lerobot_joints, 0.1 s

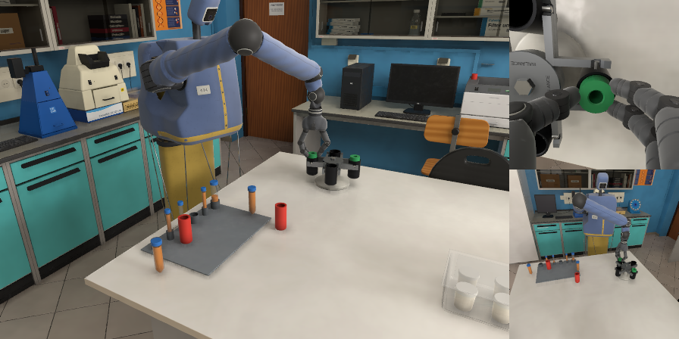R joints 110 -5 -111 103 -64 15 -17, 591 239 1047, -1 -1 -100, -83 -56 1, 32, tips 0 -27 176, 15 27 178, -15 27 177. Torso joints 790. Base. Camera 1724 -1063 1666, -71 59 -38, 65 76 -2
{"j1.pos": 110.2, "j2.pos": -4.7, "j3.pos": -110.6, "j4.pos": 102.9, "j5.pos": -64.5, "j6.pos": 15.2, "j7.pos": -16.9, "grip.pos": 21, "thumb_x.pos": 0.0, "thumb_y.pos": -27.3, "thumb_z.pos": 175.5, "index_x.pos": 15.2, "index_y.pos": 27.3, "index_z.pos": 177.6, "middle_x.pos": -15.2, "middle_y.pos": 26.7, "middle_z.pos": 177.4, "t1.pos": 789.8, "forward.pos": 0.0, "left.pos": 0.0, "turn_left.pos": 0.0}

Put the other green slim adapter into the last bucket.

{"j1.pos": 110.1, "j2.pos": -4.8, "j3.pos": -110.7, "j4.pos": 102.9, "j5.pos": -64.4, "j6.pos": 15.0, "j7.pos": -16.9, "grip.pos": 12, "thumb_x.pos": 0.0, "thumb_y.pos": -28.2, "thumb_z.pos": 175.5, "index_x.pos": 15.2, "index_y.pos": 28.3, "index_z.pos": 177.6, "middle_x.pos": -15.2, "middle_y.pos": 27.7, "middle_z.pos": 177.4, "t1.pos": 789.8, "forward.pos": 0.0, "left.pos": 0.0, "turn_left.pos": 0.0}
